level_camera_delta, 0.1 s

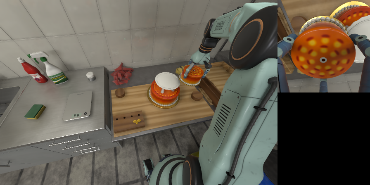R 346 427 499, 1 100 0, -88 1 47, 115, tips 0 -67 148, 57 31 147, -56 32 147. Base. Camera 686, 0 79 62, 100 0 0

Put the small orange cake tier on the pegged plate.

R450493502500500501485t500509501i482491501m519490501
